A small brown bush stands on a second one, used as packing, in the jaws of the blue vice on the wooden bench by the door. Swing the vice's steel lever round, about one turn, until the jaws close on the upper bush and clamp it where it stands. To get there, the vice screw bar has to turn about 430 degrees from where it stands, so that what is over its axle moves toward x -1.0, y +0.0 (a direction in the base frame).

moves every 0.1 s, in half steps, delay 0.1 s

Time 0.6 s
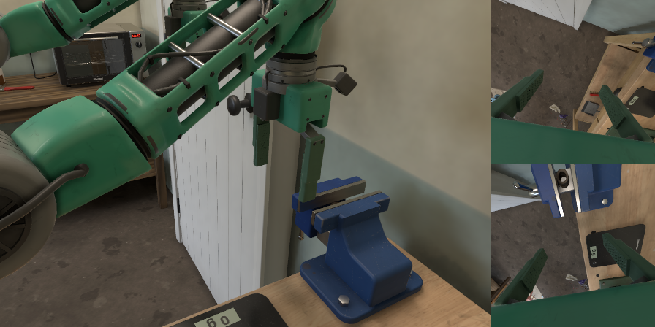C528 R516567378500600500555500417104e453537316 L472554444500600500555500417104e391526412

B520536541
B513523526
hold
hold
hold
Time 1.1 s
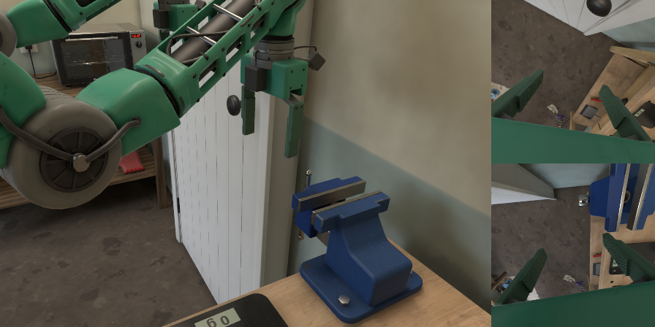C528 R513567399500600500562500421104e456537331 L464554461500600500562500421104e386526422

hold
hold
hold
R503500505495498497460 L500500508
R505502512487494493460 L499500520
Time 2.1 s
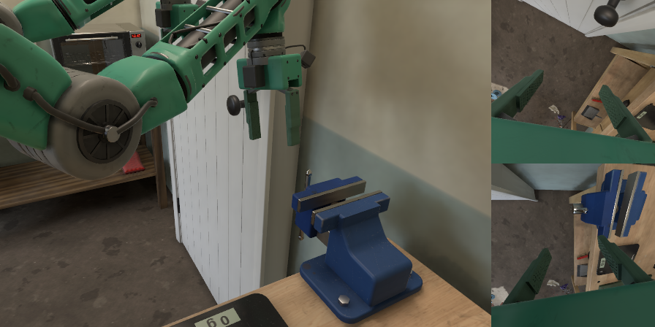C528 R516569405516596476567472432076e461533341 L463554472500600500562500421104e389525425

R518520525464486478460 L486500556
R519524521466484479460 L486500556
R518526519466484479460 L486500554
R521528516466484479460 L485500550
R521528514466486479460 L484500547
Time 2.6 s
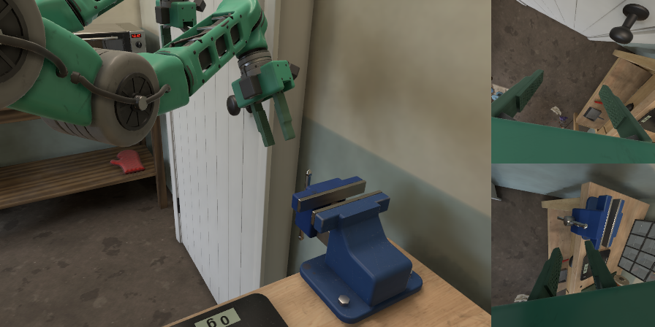C528 R521575410536580453567442453031e463530353 L460554485500600500562500421104e391524429

R522530510466486479500 L485498544
R523530506466486479500 L487498534
R525530500464484478500 L489498526
R527528499466484479500e499506518 L491500518e498484501
R528528495466484479500
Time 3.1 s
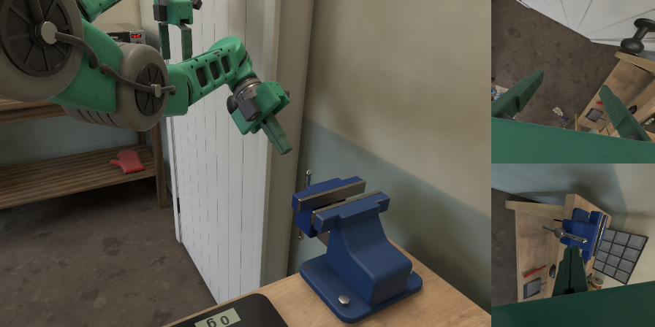C528 R527582411555556438559421481000e464531362 L457554493500600500562500421104e392523431

R529526493466486479500
R530524489464486478500 L502500500
R531520485468486479500
R527516484471486482500
R522512485477488486500
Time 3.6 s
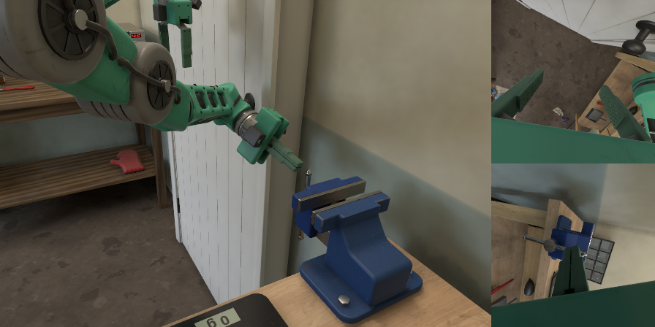C528 R534587408569527433545411511000e465532368 L457554493500600500562500421104e392522431

R517508490482492489500
R513504491485494492500
hold
hold
R500502500
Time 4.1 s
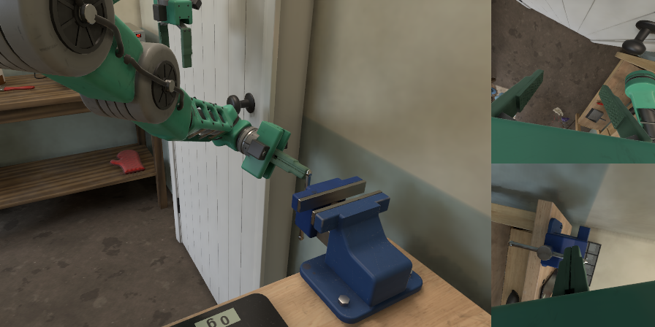C528 R537588407574516434539411522000e466532369 L457554493500600500562500421104e392522431

hold
hold
R516502487
R529504474
R538506462
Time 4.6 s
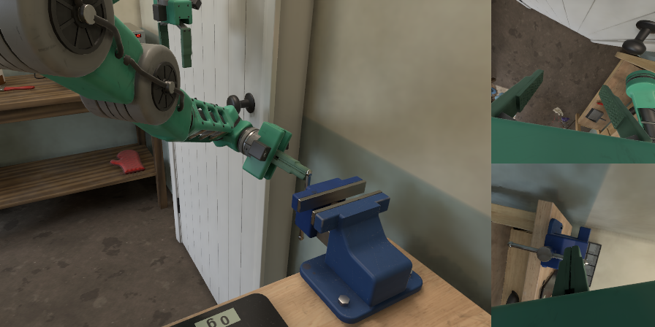C528 R539589405574516434539411522000e466533368 L456554493500600500562500421104e392522431

R530504462
R512498470499504498500
R491492477499506498500
R471492478499510498500
R455496472498514500500
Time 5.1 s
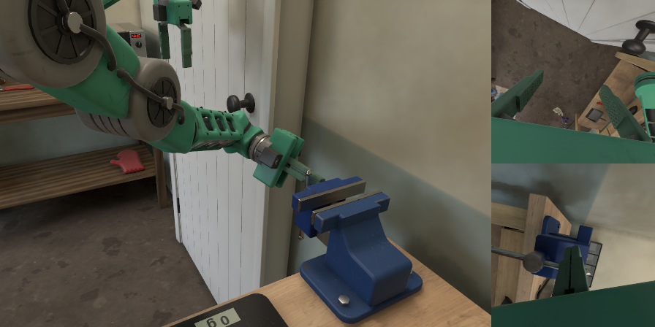C528 R541588398571515432539410521000e466535362 L457554494500600500562500421104e392522431

R441508462500518502500
R436524461503520505500
R438544461509520506500
R446558468512518509500
R463572476515512512500
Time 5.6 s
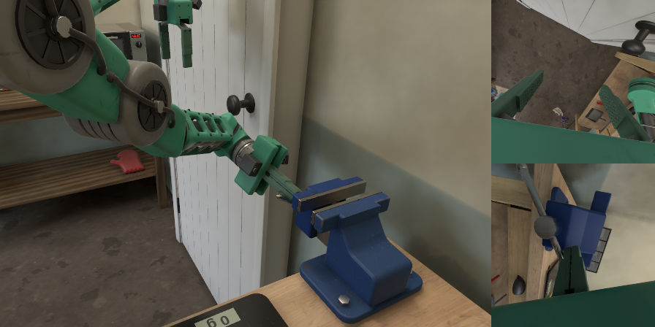C528 R529593390561520423544411512000e464535360 L457554493500600500562500421104e392522431

R479582486515506514500
R495586497517500515500
R514582510515494512500
R537568524514488510500
R553554534510482509500
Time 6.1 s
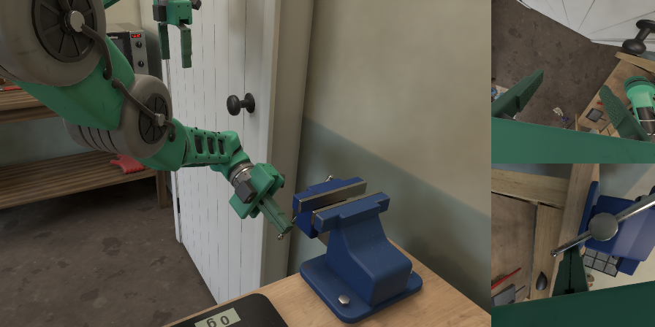C528 R528613389557535426553415501000e465539362 L457554493500600500562500421104e392522431

R564534541507478506500
R569516544503476503500
R573490545500478498500
R571468545498478493500
R562448539494482490500
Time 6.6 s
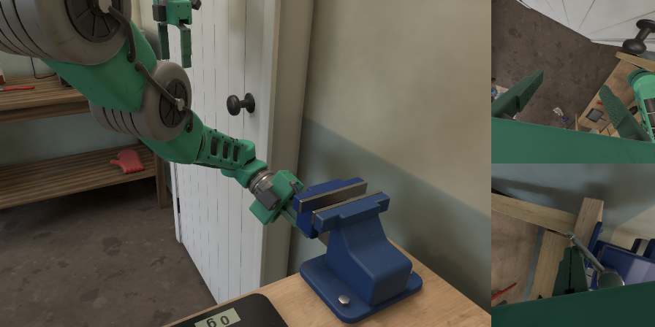C528 R544616398568537437553416509000e470536368 L456554493500600500562500421104e392522431

R552434532491486487500
R534422521489492485500
R521410514488496482500
R501408502488500482500e485506478
R481416487487506484500
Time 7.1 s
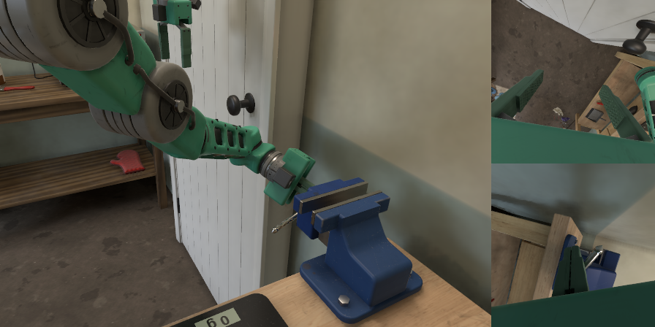C528 R550599402576523439543412520000e469537365 L457554493500600500562500421104e392521431

R460434471489512487500
R449450466492518490500
R447468464495518495500
R447488466497516497500
R454504470498512500500
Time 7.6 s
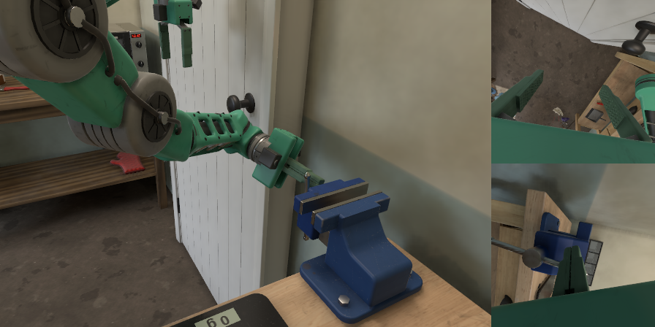C528 R539588395570515430539410520000e464539359 L457554494500600500562500421104e392521431

R463512476
R471514482
R468518481
R468520481
R468520481
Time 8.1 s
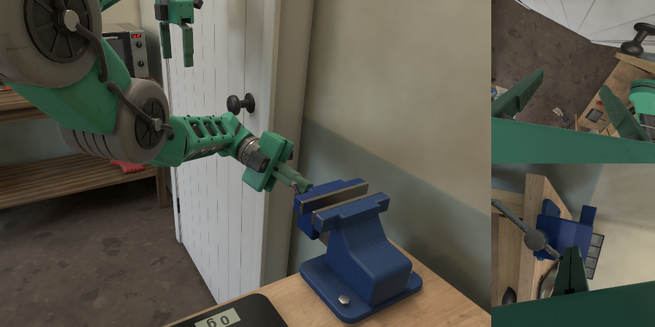C528 R535588392569514429538410519000e463540356 L458553494500600500562500421104e392521431

hold
hold
hold
R489506501497504503540
R501494521497504503540
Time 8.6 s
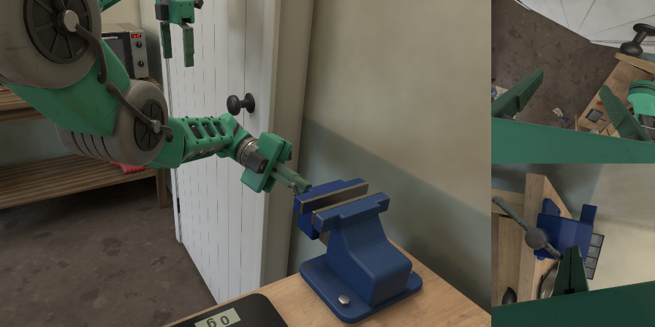C528 R535588392569514429538409519000e462540356 L458553494501600500562500421104e392521431

R486486546499502504540
R463482565501500502540
R441478561502500500540
R429480542500502500540
R430482523500500500540
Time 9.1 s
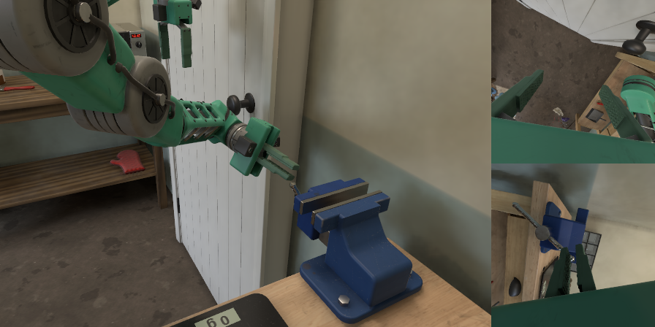C528 R525584404568514428540410519020e462534367 L457554493500600500562500421104e392521431

R435482510500500500540
R451482500500500500540
R470488496500500500540 L500500500
R488496497500502500540
R499500498500502500540
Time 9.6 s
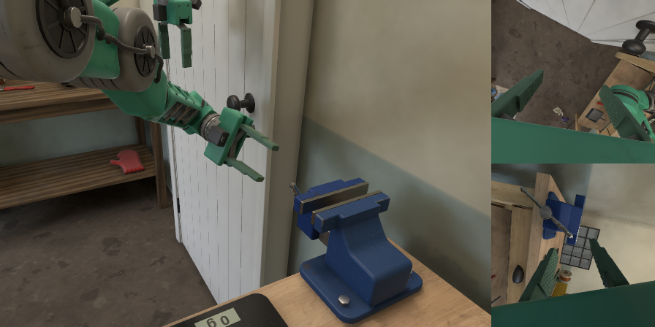C528 R515581405569514429539410520061e459522371 L456554493500600500562500421104e392521431

R502500500500502500539
hold
hold
hold
hold
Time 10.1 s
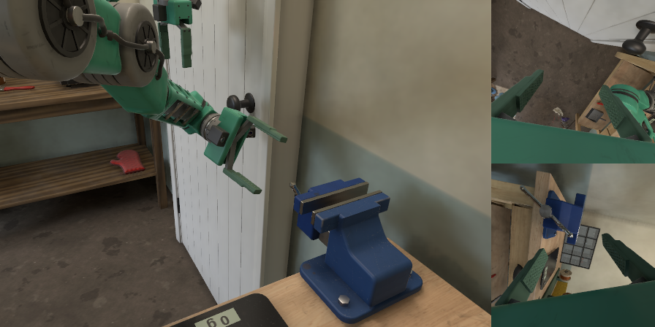C528 R515581405568514428540410519104e460521372 L456554493500600500562500421104e392521431

hold
hold
hold
hold
hold
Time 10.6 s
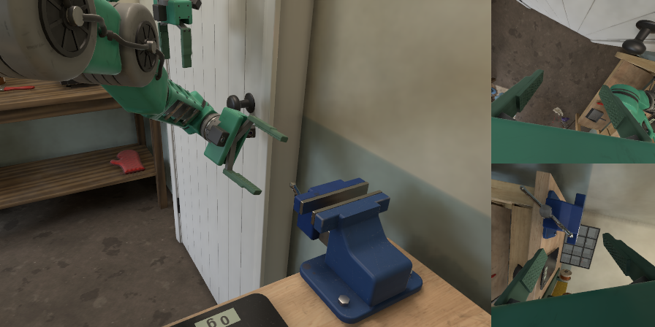C528 R515581405568514428540410519104e460521372 L456554493500600500562500421104e392521431

hold
hold
hold
hold
hold
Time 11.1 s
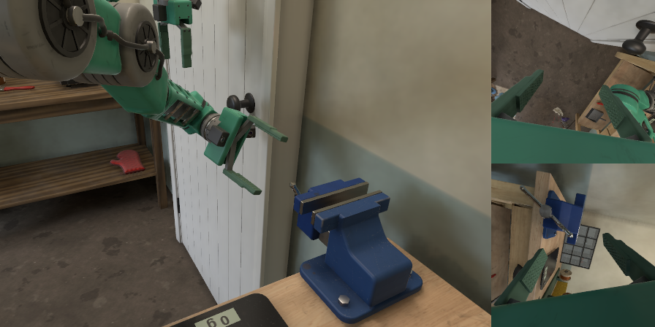C528 R515581405568514428540410519104e460521372 L456554493500600500562500421104e392521431

done
